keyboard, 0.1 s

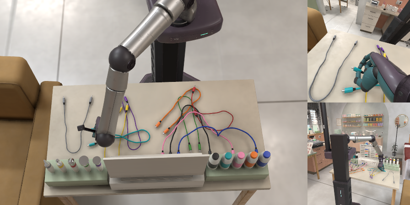R -294 1742 717, -38 92 -2, 16 8 98, 1, tips 18 35 106, 18 57 108, 7 45 62, -10 43 56, -22 42 51. Base. Camera 2581, -1 90 44, 100 1 0

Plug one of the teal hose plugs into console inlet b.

> d21 r16 s1 i1 q5 x1
